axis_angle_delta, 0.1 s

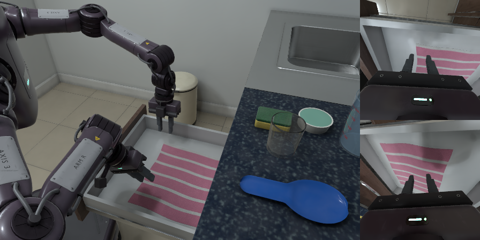R 372 -252 686, 51 -10 -85, -62 65 -45, 32. L 524 -43 664, -6 -11 -99, 71 -70 4, 32. Camera 250 -787 1348, 32 71 -63, 91 -42 -1

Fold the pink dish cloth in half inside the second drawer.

right position: -1.0 -1.3 -0.4; rotation: -0.04 0.74 -0.68 3.0
left position: 0.0 0.0 0.0
